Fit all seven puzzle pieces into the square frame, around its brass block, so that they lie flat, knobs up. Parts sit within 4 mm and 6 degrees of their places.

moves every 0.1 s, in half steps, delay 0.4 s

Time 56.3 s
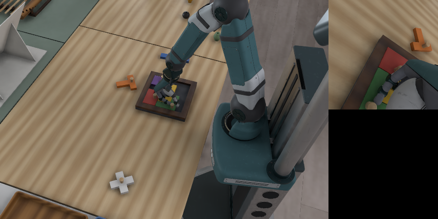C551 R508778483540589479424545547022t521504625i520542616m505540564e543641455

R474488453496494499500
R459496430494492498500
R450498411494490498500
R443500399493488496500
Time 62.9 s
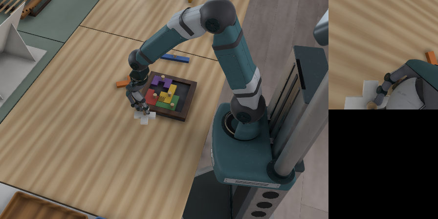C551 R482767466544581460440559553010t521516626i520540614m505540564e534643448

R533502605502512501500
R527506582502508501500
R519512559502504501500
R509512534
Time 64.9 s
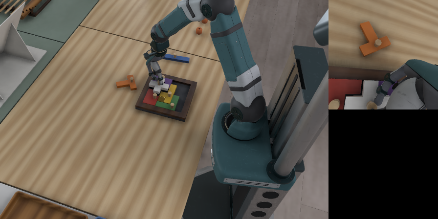C551 R496773510532583455451555568010t521516626i520540614m505540564e537650469

R500504500
R500502500
hold
hold
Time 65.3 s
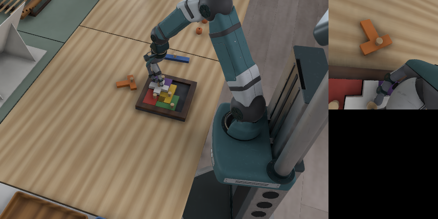C551 R496776510532583455451555568010t521516626i520540614m505540564e536651471

R500500500
hold
R502500501
R502502501
R502504501
R501508498
R499510498
R499512498
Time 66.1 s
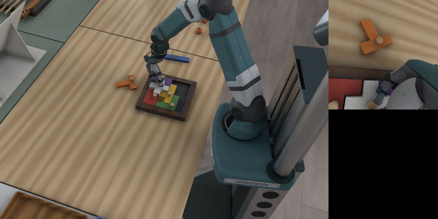C551 R497776510532583455451555568010t521516626i520540614m505540564e536651471

R498510499
R499506502
R499502502
hold
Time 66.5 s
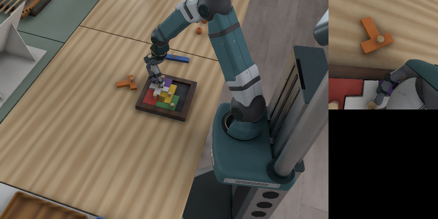C551 R497778510532583455451555568010t521516626i520540614m505540564e535652471

R500502500
hold
Rt501495500i501502502
Rt504486499
Rt505486499
Rt503486498i500502502
Rt498493499i500500501
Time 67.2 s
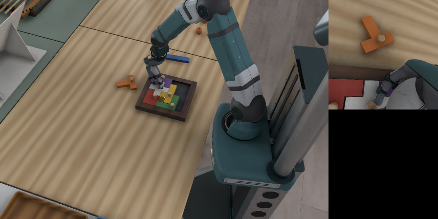C551 R496779510532583455451555568010t521515626i520540613m505540564e535653472

Rt496499500
Rt496504500i499499500
hold
hold
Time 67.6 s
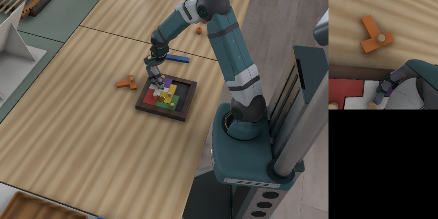C551 R496779510532583455451555568026t525500625i521542616m505540564e534653472

Rt500502500
hold
hold
R497490503
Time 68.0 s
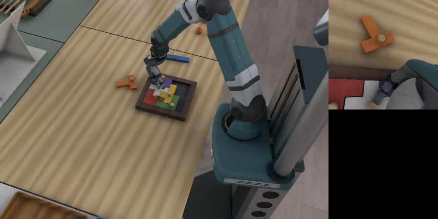C551 R496779510532583455451555568023t521503625i520541616m505540564e534653472

R496478505
R498468506500502500500
R502464507500506500500
R510472517500518500500
R517484530498532499500
R528494547498550501500
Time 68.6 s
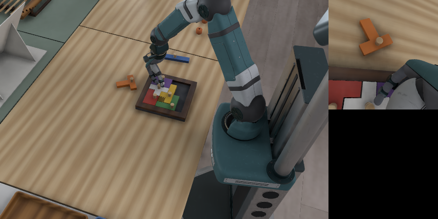C551 R496776510532583455451555568022t521504625i520541616m505540564e535652472

R535498562498566501500
R541500570496576501500
R544502573496578501500
R546502573496578501500
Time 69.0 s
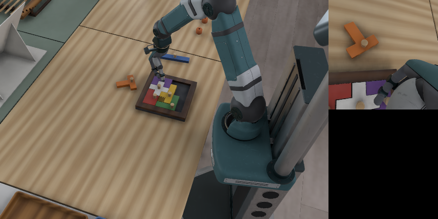C551 R498771515523583449464556575022t521504625i520541616m505540564e538650471

R545500571498578501500
R545500571498578501500
R543500568498576501500
R541500568498574499500
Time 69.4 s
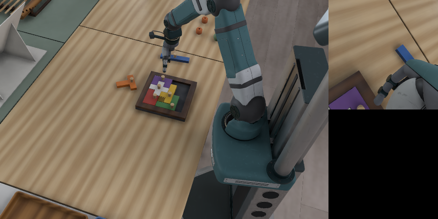C551 R505771529492582443508558581022t521504625i520541616m505540564e543652477

R542502566498572499500
R539506563498566499500
R532512555498558499500
R524518542500544500500
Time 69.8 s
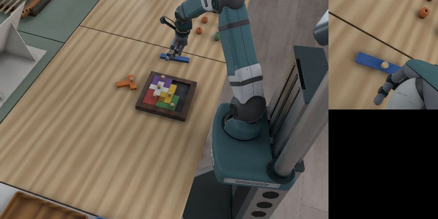C551 R513771545462580454550560563022t521504625i520541616m505540564e547655484

R517524528500530500500
R508522515500516500500
R503518505
R500510500
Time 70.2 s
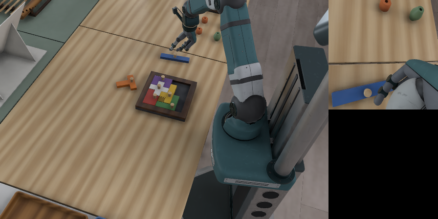C551 R520773558445580475573560533022t521504625i520541616m505540564e551660490

hold
hold
R499504498
R499510498
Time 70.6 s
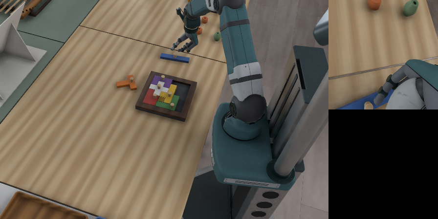C551 R522777561443580480576560525022t521504625i520541616m505540564e551663493

R499518498
R501524498
R501524498
R500518500
R498510499
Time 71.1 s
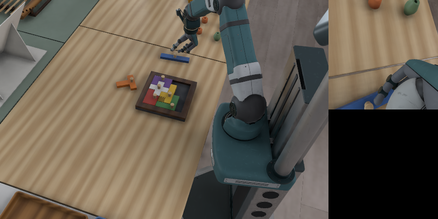C551 R522778561443580481576560526022t521504625i520541616m505540564e551664494

R496506499
hold
hold
hold
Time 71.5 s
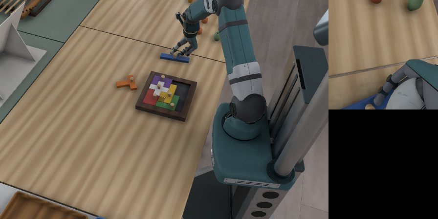C551 R522783561443580480576560526022t521504625i520541616m505540564e550666495

Rt500515500i500498498
hold
hold
Rt499509499i500499498
Rt499511499
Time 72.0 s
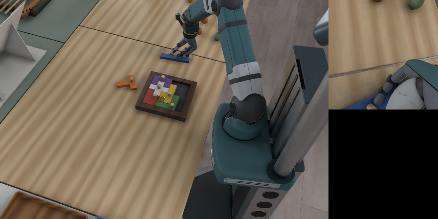C551 R521784561443580481576560526022t521504625i520541616m505540564e550666496

Rt498512499i499497497
Rt499510500i498495496
Rt501508500i497494495
Rt502507500i498494495
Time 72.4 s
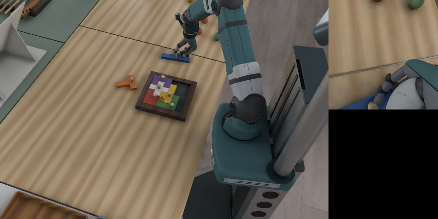C551 R521784561443580481576560526011t521515625i521541615m505540564e550666496

Rt502507500i498494495
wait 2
R500490500
R500474500
R500456500
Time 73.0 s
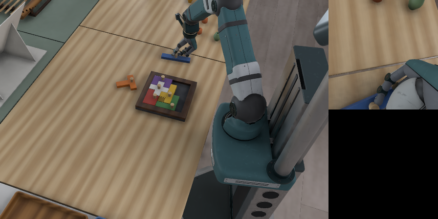C551 R521784561443580481576560526010t520515626i520539612m505540564e550666496

R500444500
R500442494500496500500
R499446487500492500500
R500462469498480499500
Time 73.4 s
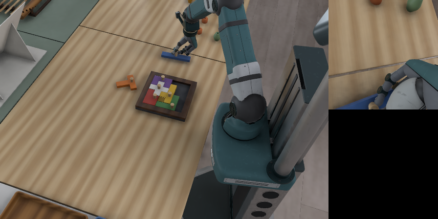C551 R521780561443580481576560526010t521515626i520539612m505540564e550665495

R499480450498468499500
R499494429500454500500
R499498413500442500500
R500498404498436499500
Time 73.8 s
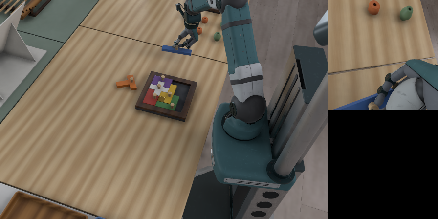C551 R521769558444580479574560529010t521515626i520539612m505540564e552659489

R498500402498436499500
R498500404500434500500
R498500402500432500500
R496498401498430499500
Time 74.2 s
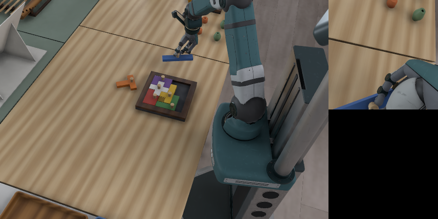C551 R522767542455580460559560553010t521515626i520539612m505540564e553652482

R496498401498428499500
R495500405498430499500
R496502412498434499500
R497504429498446499500
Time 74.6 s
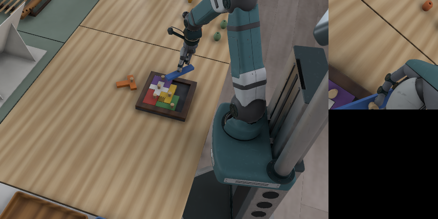C551 R522767520479580444527560575010t521515626i520539612m505540564e553645471

R499508450500462500500
R499512473500478500500
R499510489
R499506498498498499500
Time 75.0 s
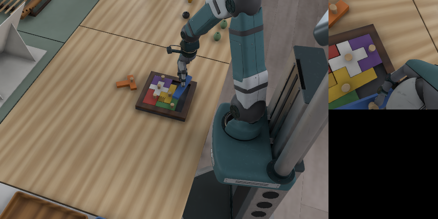C551 R523767500509580440488561579010t521515626i520539612m505540564e553641461

hold
hold
hold
R498500499
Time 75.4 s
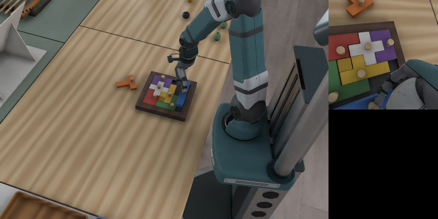C551 R523770495518580442477561576010t521515626i520539612m505540564e552640459

R494502498498502499500
R494508498
R498512499
R502516501
R502518501
R500518500
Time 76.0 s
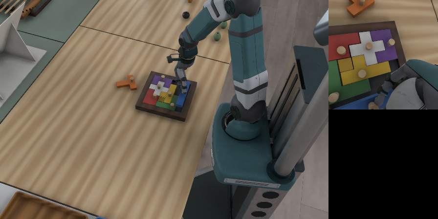C551 R522770495518579441478561576010t521515626i520539612m505540564e552640460

R500514500
R500510500
R500508500
R500508500
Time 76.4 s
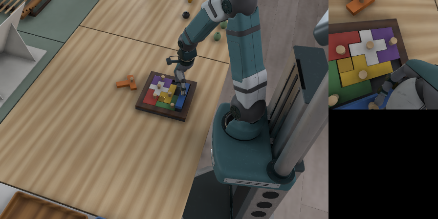C551 R522773495518579441478562576010t521515626i520539612m505540564e550642462

R500506500
hold
hold
hold
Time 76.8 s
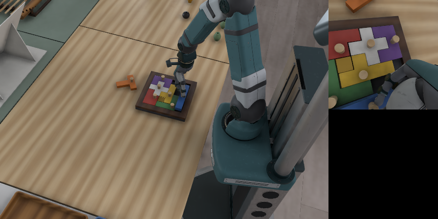C551 R522776495518579441478562576010t521515626i520539612m505540564e549643464

hold
R499500498
hold
R500502500
R500506500
R501508498
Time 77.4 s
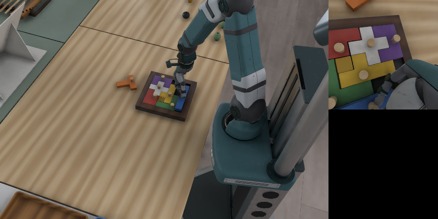C551 R522776495518579441478562576010t521515626i520539612m505540564e549643464

R502510494
R502510494
R501508498
R500506500
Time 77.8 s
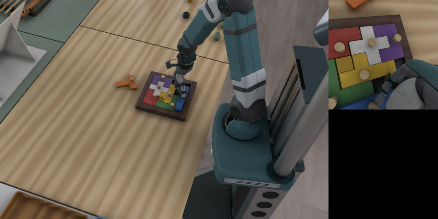C551 R522777495518579441478562576010t521515626i520539612m505540564e548643465

hold
hold
hold
Rt503485499i501502502
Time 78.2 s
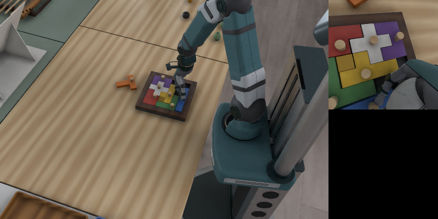C551 R522779494518579441478562576010t521515626i520539612m505540564e547644466

Rt506485499
hold
Rt500489498i501502502
Rt497496499
Rt496499500i500500501
Ri499499500
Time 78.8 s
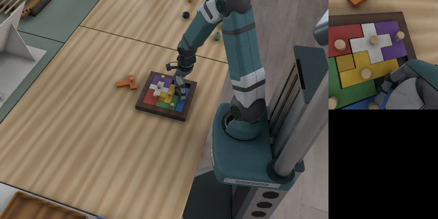C551 R522779494518579441478562576019t523506626i520540613m505540564e547644466

Ri499499499
Ri499498498
hold
Ri500498498
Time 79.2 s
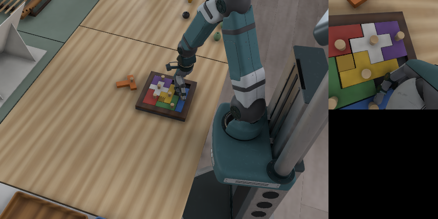C551 R522779494518579441478562576028t523498624i521542615m505540564e547644466

hold
hold
R499490502i500500501
R498476506
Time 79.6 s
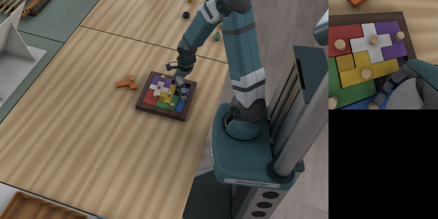C551 R522779494518579441478562576027t522499625i520540614m505540564e547644466

R496466505500502500500i500501502
R492462506500506500500t500502500
R475472514500514500500t499504500
R458486526500526500500t499504500i500501501
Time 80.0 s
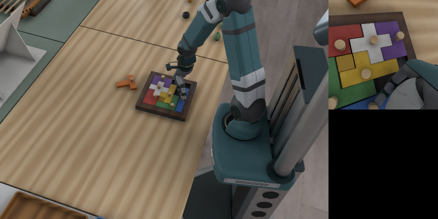C551 R522779494518579441478562576026t522499625i520540613m505540564e548644466

R436496536500540500500t499503500
R421500544500550500500
R411500550502556501500t500501500
R407500551502560501500
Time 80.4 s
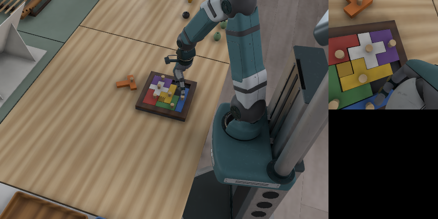C551 R520772496515579441482561577025t522500625i520541615m505540564e550642462

R407500549502560501500
R410502548502560501500
R412504546502558501500
R418508541502554501500
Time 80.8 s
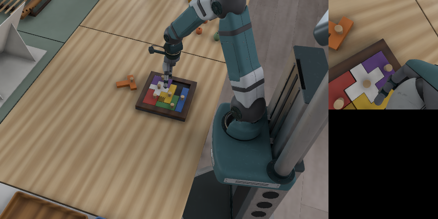C551 R503771505494579439509561579022t521503625i520541616m505540564e543646467

R435518532502542501500
R456524523502530501500
R477524514501516502500
R492518506501506502500
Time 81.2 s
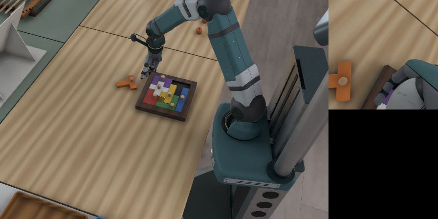C551 R483772515470580448542560568022t521504625i520541616m505540564e534653472

R498510499502502501500
hold
R500500500500500500500
hold
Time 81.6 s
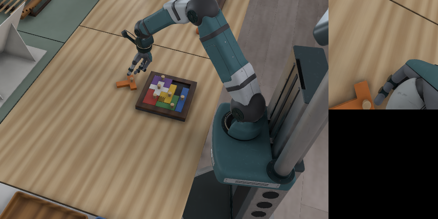C551 R472776521458580456556560557022t521504625i520541616m505540564e527660476

R500502500
R501506498
R501510498
R501518498
R501524498
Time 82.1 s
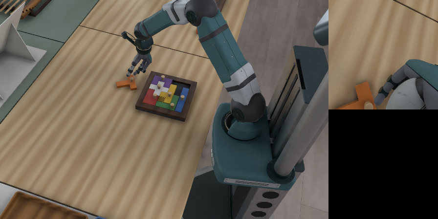C551 R472777521458580457556560557022t521504625i520541616m505540564e527660476

R500522500
R500518500
R499512498
R497506497
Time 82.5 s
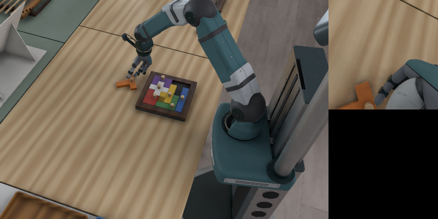C551 R472780521458580457556560557022t521504625i520541616m505540564e526661477

R498502499
hold
R500500500
hold
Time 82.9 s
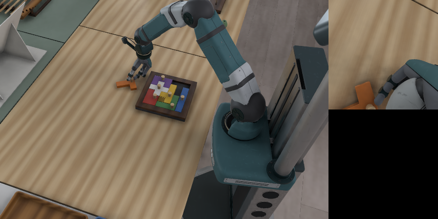C551 R472784520458580457556560557022t521504625i520541616m505540564e525663478

Rt500511500i500498498
Rt499515500
Ri500498498
Rt500509500i500498498
Rt500511499i500497497
Rt500513499i500496497
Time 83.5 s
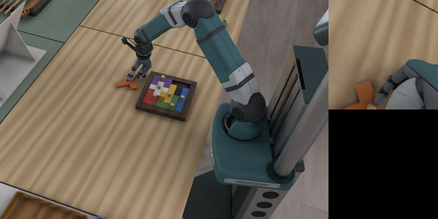C551 R471784520458580457556560557020t521505625i520541615m505540564e524663478

Rt500513499i499494496
Rt502512499i499494495
Rt503512499
hold
